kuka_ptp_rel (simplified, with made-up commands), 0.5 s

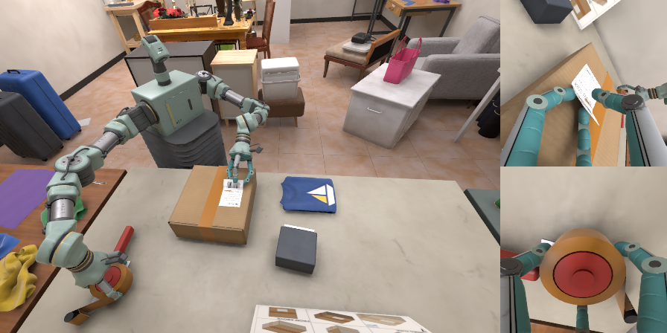R joints 109 62 -122 41 -106 105 -168, 478 -669 836, 0 -1 -100, 37 -93 1, 101, tips 0 -60 147, 52 27 147, -51 26 147. L joints 74 9 -62 89 -135 62 -7, 601 -174 930, 40 -79 -47, 21 -42 88, 28, tips 0 22 147, 19 -11 147, -19 -11 147. Torso joints 205. Base. Camera 1014 -554 1561, -47 53 -71, 79 61 -7

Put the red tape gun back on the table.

R: PTP_REL {A1 -0.09, A2 -0.08, A3 0.01, A4 -0.18, A5 0.06, A6 0.01, A7 -0.11}
R: GRIP(130.2)
R: SET_thumb({thumb_x 0.0, thumb_y -21.0, thumb_z 0.0})
R: SET_index({index_x 19.9, index_y 13.8, index_z 0.0})
R: SET_middle({middle_x -18.9, middle_y 14.2, middle_z 0.0})
L: PTP_REL {A1 0.00, A2 -0.03, A3 -0.01, A4 -0.07, A5 0.03, A6 -0.01, A7 -0.04}
L: GRIP(29.4)
